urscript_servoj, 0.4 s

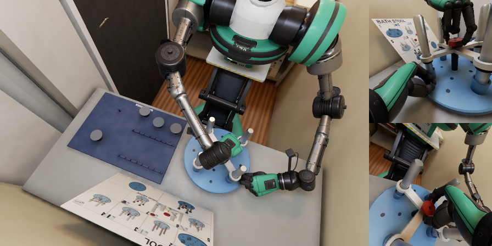R joints 87 -2 -90 50 121 -96 -107, 442 84 133, -1 3 -100, -93 36 2, 37, tips 15 20 124, 24 72 125, 7 72 125, -10 40 64, -21 39 57. L joints 15 41 -12 88 99 -64 -40, 473 202 38, -13 -55 -83, -74 61 -29, 0, tips 16 -45 123, 23 -51 125, 6 -48 123, -10 -43 56, -22 -42 51. Torso joints 277. Base. Camera 715 36 804, -42 -17 -89, -43 90 2
servoj([1.5223, -0.0281, -1.5705, 0.8770, 2.1054, -1.6701, -1.8682]) # right
rq_move(157) # right
set_thumb([0.015, 0.020, 0.124]) # right
set_index([0.024, 0.072, 0.125]) # right
set_middle([0.007, 0.072, 0.125]) # right
set_ring([-0.010, 0.040, 0.064]) # right
set_little([-0.021, 0.039, 0.057]) # right
servoj([0.2634, 0.7130, -0.2110, 1.5408, 1.7198, -1.1107, -0.6944]) # left
rq_move(255) # left
set_thumb([0.016, -0.045, 0.123]) # left
set_index([0.023, -0.051, 0.125]) # left
set_middle([0.006, -0.048, 0.123]) # left
set_ring([-0.010, -0.043, 0.056]) # left
set_little([-0.022, -0.042, 0.051]) # left
set_torso([0.277])
set_base([0.000, 0.000, 0.0000])

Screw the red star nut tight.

servoj([1.5106, 0.2218, -1.5654, 1.2351, 2.0895, -1.2810, -1.3272]) # right
rq_move(197) # right
set_thumb([0.016, 0.032, 0.122]) # right
set_index([0.022, 0.064, 0.123]) # right
set_middle([0.006, 0.065, 0.123]) # right
set_ring([-0.010, 0.040, 0.059]) # right
set_little([-0.021, 0.040, 0.054]) # right
servoj([0.2644, 0.7089, -0.2169, 1.5277, 1.7156, -1.1121, -0.6997]) # left
set_thumb([0.018, -0.060, 0.116]) # left
set_index([0.021, -0.042, 0.121]) # left
set_middle([0.005, -0.042, 0.121]) # left
set_ring([-0.010, -0.042, 0.056]) # left
set_little([-0.021, -0.041, 0.051]) # left
set_base([0.000, 0.000, 0.0002])
